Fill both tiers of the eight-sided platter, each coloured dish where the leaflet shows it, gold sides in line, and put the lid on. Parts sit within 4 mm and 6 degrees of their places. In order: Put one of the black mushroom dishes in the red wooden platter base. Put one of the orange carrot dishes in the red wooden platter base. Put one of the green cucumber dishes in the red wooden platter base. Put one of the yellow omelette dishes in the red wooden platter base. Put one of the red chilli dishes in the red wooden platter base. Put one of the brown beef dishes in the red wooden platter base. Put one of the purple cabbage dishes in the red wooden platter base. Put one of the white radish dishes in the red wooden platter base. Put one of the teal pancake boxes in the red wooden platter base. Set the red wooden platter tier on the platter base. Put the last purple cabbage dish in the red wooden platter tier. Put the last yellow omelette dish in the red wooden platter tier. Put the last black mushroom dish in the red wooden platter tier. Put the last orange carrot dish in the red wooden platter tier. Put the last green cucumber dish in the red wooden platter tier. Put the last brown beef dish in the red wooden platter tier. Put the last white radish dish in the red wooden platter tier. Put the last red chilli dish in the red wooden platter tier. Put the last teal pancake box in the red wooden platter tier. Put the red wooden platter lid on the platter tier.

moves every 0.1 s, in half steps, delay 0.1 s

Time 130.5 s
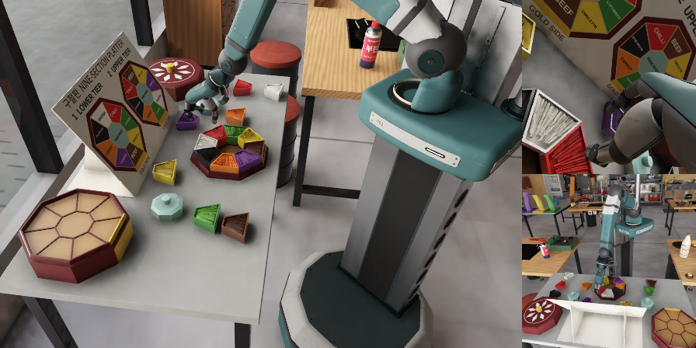C542 R458677512508599513404504527033t515514624i515580626m507544574e522548480

R498498657488544508500t500501500i500496500m499500500
R503500653490542510500t500499500i500497500
R508500624494532508500t500504500i500493499m500500499
R510500584498522506500t500502500i500499500m501500500
R506500543499512504500i500501500
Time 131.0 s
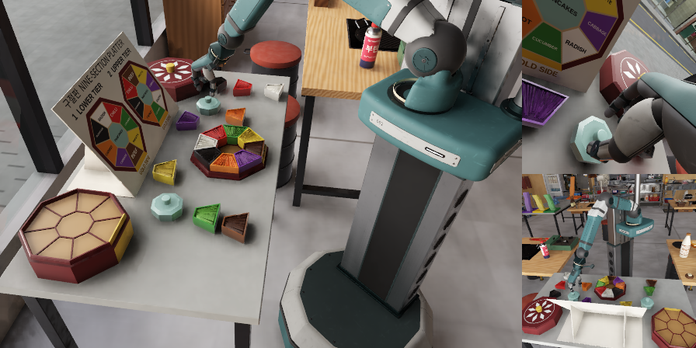C542 R457676551504600500421503561025t515518625i515572625m506544574e527559497

Rm500500501
hold
hold
R502518501
R502538501
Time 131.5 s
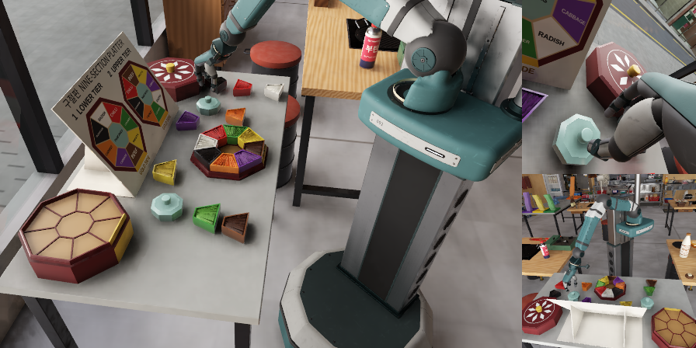C542 R458676554502600500423502564025t515519625i515574626m506544574e528560498

R502546501
R501542498
R501534498
R501524498
hold
